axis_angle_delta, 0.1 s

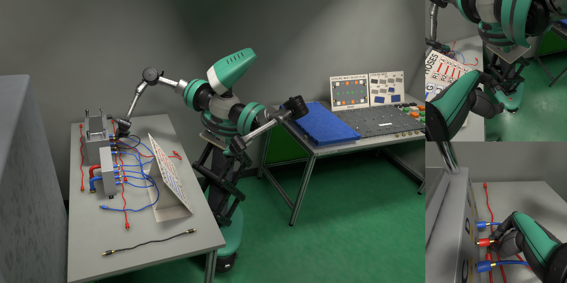R 383 -570 909, 34 -35 -87, -84 -52 -13, 3, tips 12 31 124, 23 45 124, 6 53 126, -10 41 61, -21 40 55. L 251 293 1143, -35 20 -92, 32 94 8, 29, tips 15 -25 124, 24 -69 125, 7 -68 125, -10 -40 66, -21 -39 60. Base. Camera 1330 956 2093, -65 -51 -56, -65 76 8

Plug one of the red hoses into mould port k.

right position: 1.1 -0.6 -0.3; rotation: -0.26 -0.94 0.23 0.3; gripper: 0.0; thumb: 0.4 0.9 -0.2; index: 0.0 -0.1 -0.1; middle: 0.0 -0.7 -0.2; ring: 0.0 0.0 0.0; little: 0.0 0.0 0.0
left position: 0.3 -0.3 0.0; rotation: 0.67 0.75 -0.01 0.2; gripper: 2.9; thumb: 0.0 0.0 0.0; index: 0.0 0.0 0.0; middle: 0.0 -0.1 0.0; ring: 0.0 0.0 0.0; little: 0.0 -0.1 -0.1
base: 0.0 0.0 0.0
